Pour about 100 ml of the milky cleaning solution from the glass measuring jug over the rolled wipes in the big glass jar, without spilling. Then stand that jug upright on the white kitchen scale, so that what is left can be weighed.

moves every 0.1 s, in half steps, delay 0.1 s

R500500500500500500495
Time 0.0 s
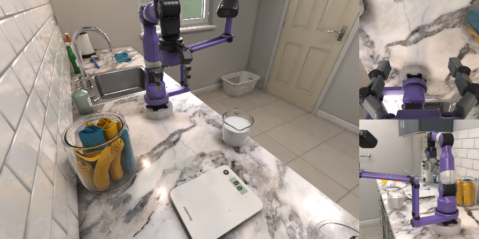C535 R495559377500600500412500453082

R502500499
R506502500500502500490
R513506499500504500500
R519508499500504500486
R527510498497506499500
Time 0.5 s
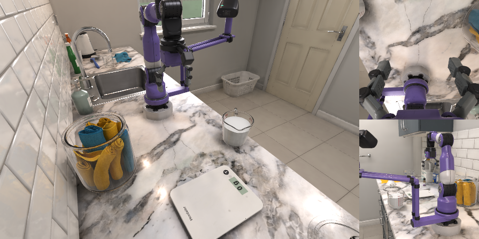C535 R496560377500600500411500454078

R535512497497510499496
R542514498497512499500
R549516500496512500496
R555518502493514499500
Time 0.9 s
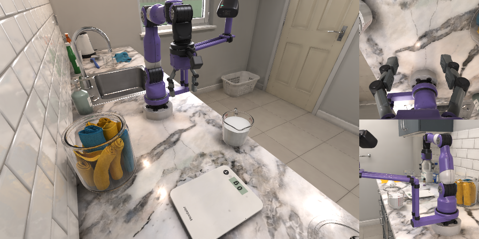C535 R504563376500600499408500460063

R561518506493516499496
R564518509493516499500
R567518512492518497496
R569518518492518497500
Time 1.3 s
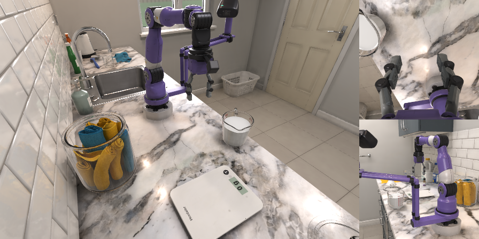C535 R517567378500600493404498471053

R572518523490518497496
R571520526488520496500
R568522531488520496496
R563522535488518496500
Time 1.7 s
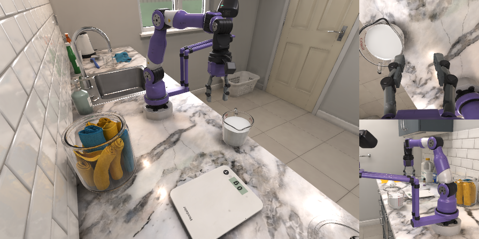C535 R532572383500599486401498486043

R560524538488518496497
R556528542488516496500
R550530545488516498500
R542530546487514499500
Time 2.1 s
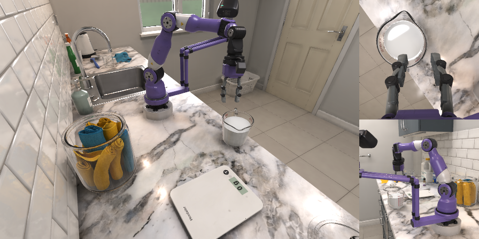C535 R545577391499597476400499500035

R536532546487512499500
R528532543487512501500
R523530541487510501500
R519528536487508501500
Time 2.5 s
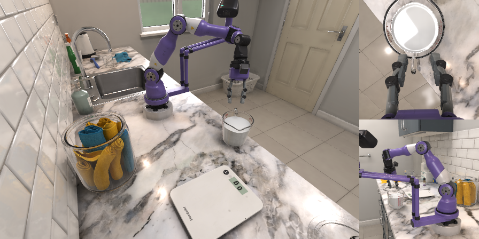C535 R553585401495594466401499510035

R514526531489506500500
R510522526491504499500
R506516521492504501500
R502512516
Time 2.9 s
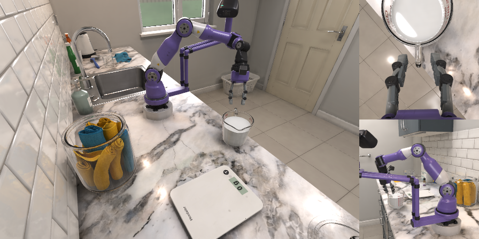C535 R557590408493591458401500515035

R503506512497502499500
R502504506
R501502502498500501500
hold
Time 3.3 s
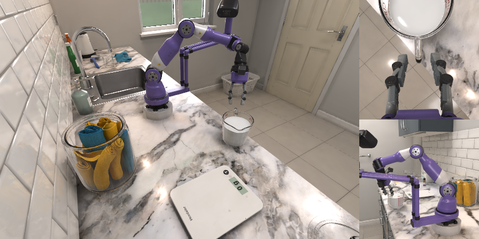C535 R557592411492589456402500517035

hold
R500500500502500499493
R499502498500500500500
R499504498
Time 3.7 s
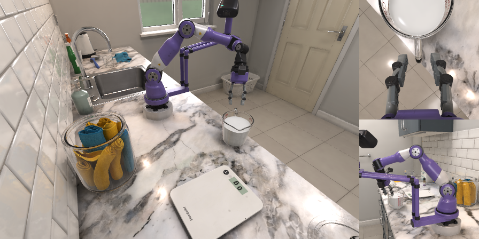C535 R557592411492589455401500517035

R500508496498500501500
R500512494498500501500
R498516494496500501500
R500520494494500500500
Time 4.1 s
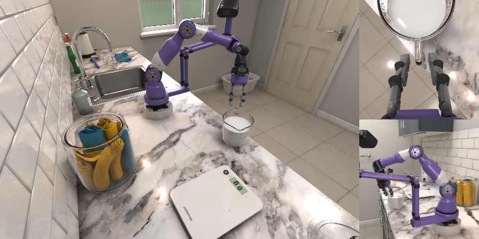C535 R557594410492589454401500517028

R500522494494500500500
R499524492496500500500
R498524490496500500500
R498522490494502500500
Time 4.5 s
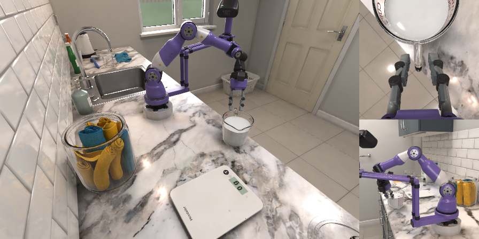C535 R557599408491587451402500517028

R498522490494502502500
R500520489496500501500
R500516489496500500500
R498512490496500500500
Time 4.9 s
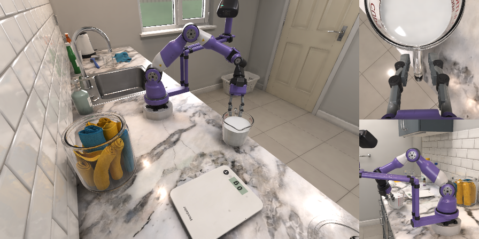C535 R557604406490584447402500518028

R500508494
R499506496498500501500
hold
hold
